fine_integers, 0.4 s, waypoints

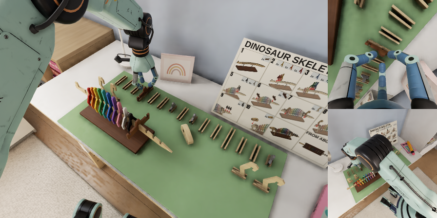R 586 -11 74, 0 0 -100, 95 -31 0, 29, tips 0 -23 147, 19 11 147, -20 11 146. Base. Camera 69 -253 600, 60 18 -78, 29 -96 0
58556,-1087,7432,25432,18413,-24,2884,0,-2251,14666,1937,1121,14658,-1953,1092,14648,0,0,0

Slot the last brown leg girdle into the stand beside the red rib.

58460,-1019,6074,25432,18412,-19,1743,0,-1851,14516,1437,871,14458,-1504,842,14448,6,32,0
